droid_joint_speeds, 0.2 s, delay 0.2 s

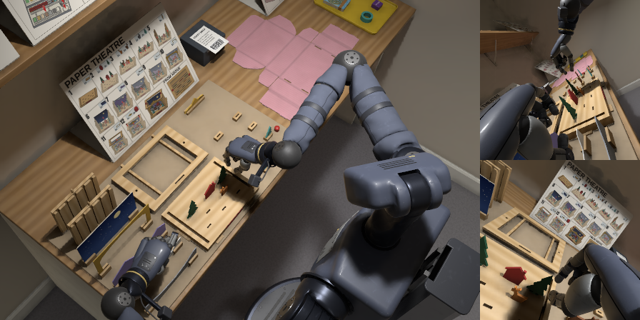R joints 94 37 -100 133 39 -87 102, 470 -76 962, 18 5 -98, 98 -1 18, 5, tips 15 32 124, 15 61 126, 6 44 74, -10 40 66, -21 39 60. L joints 14 57 -11 107 121 -67 -63, 445 218 947, 10 -53 -85, -17 83 -53, 18, tips 17 -24 106, 17 -70 108, 6 -43 74, -10 -40 66, -22 -39 60. Torso joints 662. Base. Camera 83 539 2194, 27 -45 -85, -80 -60 7

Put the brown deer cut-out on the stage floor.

[-0.24, 0.67, -0.14, -0.11, -0.08, 0.53, -0.57, 0.95, 0.000, 0.000, 0.000, 0.000, 0.000, 0.000, 0.000, 0.000, 0.000, 0.000, 0.000, 0.000, 0.000, 0.000, 0.000, -0.11, -0.04, -0.05, -0.05, -0.02, 0.05, -0.16, 0.81, 0.000, 0.000, 0.000, 0.000, 0.000, 0.000, 0.000, 0.000, 0.000, 0.000, 0.000, 0.000, 0.000, 0.000, 0.000, 0.067, 0.000, 0.000, 0.00]
